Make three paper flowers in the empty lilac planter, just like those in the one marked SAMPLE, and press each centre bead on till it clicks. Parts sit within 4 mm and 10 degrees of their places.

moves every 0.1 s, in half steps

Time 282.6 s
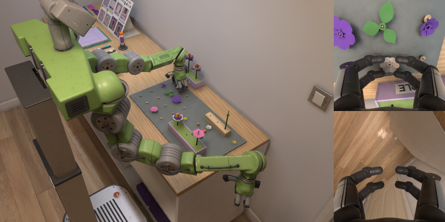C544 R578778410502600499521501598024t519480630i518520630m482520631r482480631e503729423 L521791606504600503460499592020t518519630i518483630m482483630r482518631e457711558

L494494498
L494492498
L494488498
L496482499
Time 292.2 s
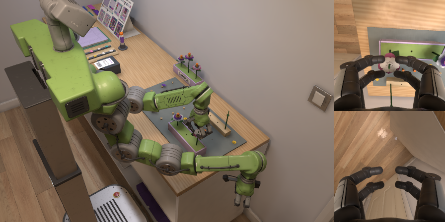C544 R578778410502600499521501598024t519480630i518520630m482520631r482480631e503729423 L539760484502600503442499582019t518518630i518484630m482484630r482517631e465719498

Lt500502500i500498500m500498500r500502500
Lt500503500i500497500m500497500r500503500
Lt500503500i500497500m500496500r500503500
Lt500505501i500494501m500493500r500506500
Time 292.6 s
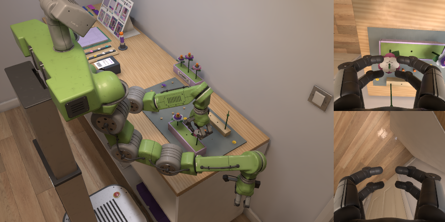C544 R578778410502600499521501598024t519480630i518520630m482520631r482480631e503729423 L539760484502600502442499582026t518522630i518480630m482480630r482521631e465719498

Li500494501
hold
hold
hold
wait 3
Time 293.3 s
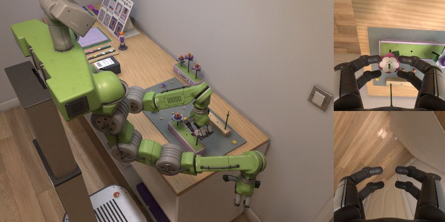C544 R578778410502600499521501598024t519480630i518520630m482520631r482480631e503729423 L539760484502600502442499582034t518525631i518475631m482475630r482525631e465719498

L494492501
L494484501
L494474501
L496468499
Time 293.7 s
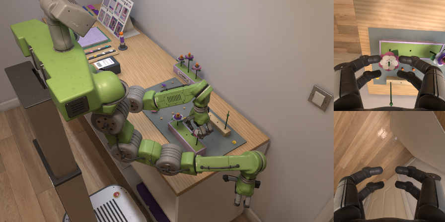C544 R578778410502600499521501598024t519480630i518520630m482520631r482480631e503729423 L539756484503600502442500582034t518525631i518475631m482475630r482525631e465718498

L494460501
L493456507
L482466531
L470480562
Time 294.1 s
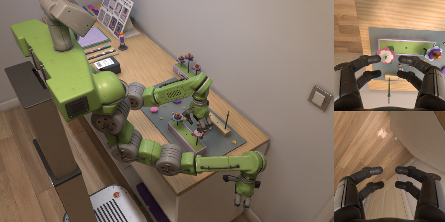C544 R578778410502600499521501598024t519480630i518520630m482520631r482480631e503729423 L537749488503600502442500582034t518525631i518475631m482475630r482525631e465714499

L460494589
L455502603
L452506606499500504500
L452506604498500506500
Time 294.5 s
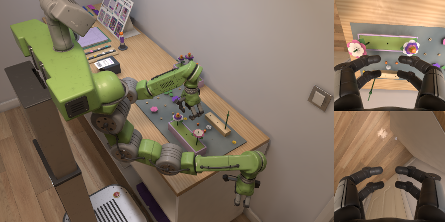C544 R578778410502600499521501598024t519480630i518520630m482520631r482480631e503729423 L528749508502600501442500582034t518525631i518475631m482475630r482525631e456715509

L450506602498500506500
L451508605497500508500i500499500m500499500r500501500
L453510609497502508500
L456514611497502508500
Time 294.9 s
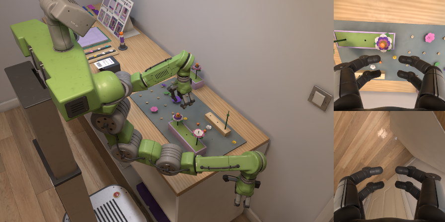C544 R578778410502600499521501598024t519480630i518520630m482520631r482480631e503729423 L519751529498600499443500582035t518525631i518475631m482474631r482526631e448714519

L461518608497500508500
L465522606498500506500
L470526606498502506500
L470530609496502505500t500501500
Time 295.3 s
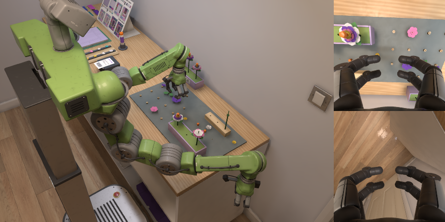C544 R578778410502600499521501598024t519480630i518520630m482520631r482480631e503729423 L512756551494600496444500583035t518525631i518474631m482474631r482526631e446714528

L468530608496500505500
L468532605498500506500
L469532604498502506500
L471532605496502505500
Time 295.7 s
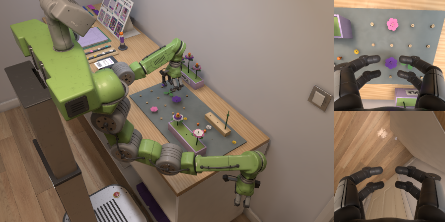C544 R578778410502600499521501598024t519480630i518520630m482520631r482480631e503729423 L506763573489599493444500583036t518526631i518474631m482474631r482526631e447715539

L471530605496500505500
L472530603499500504500i500499500m500499500r500501500
L470530602499502504500
L467534600498502503500
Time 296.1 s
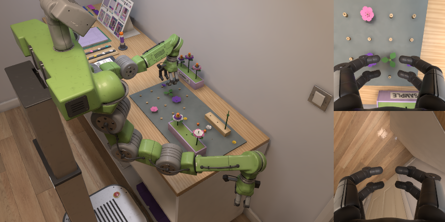C544 R578778410502600499521501598024t519480630i518520630m482520631r482480631e503729423 L501770594485598490445500584037t518526631i518474631m482474631r482527631e449713552

L462546593
L459560584
L461570563
L469570542t500501500
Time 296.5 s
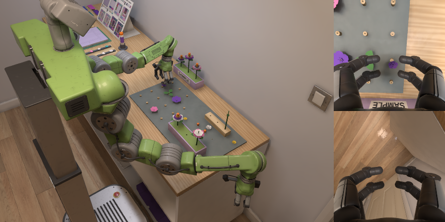C544 R578778410502600498521501598024t519480630i518520630m482520631r482480631e503729423 L493783610484598489445501584037t518526631i518473631m482473631r482527631e448713563

L481562519
L492548504
L498530496
L498514496
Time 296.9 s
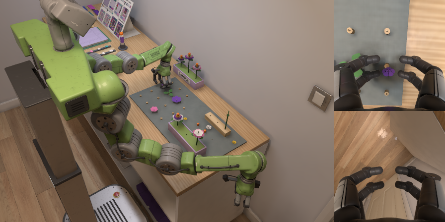C544 R578778410502600499521501598024t519480630i518520630m482520631r482480631e503729423 L492792611484598490445500584038t518527631i518473631m482473631r482527631e448715564

L498506496
L497502498
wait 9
L497498498
hold
hold
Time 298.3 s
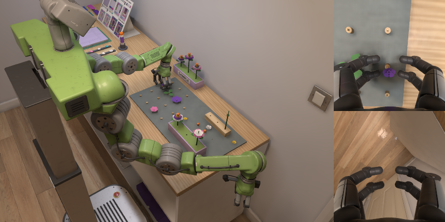C544 R578778410502600499521501598024t519480630i518520630m482520631r482480631e503729423 L492792611485598490445500584038t518527631i518474631m482473631r482527631e447716564

L497498498t500499500i500501500m500501500r500499500
L498498499t500497499i500504499m500504499r500496498
Lt500497500i500502500m500502500r500497500
Li500502499m500502499r500498499
L497498498t500499499i500502499m500502499r500498499
Lt500501500i500501500m500501500r500499500
Lt500499500i500503500m500503500r500497500
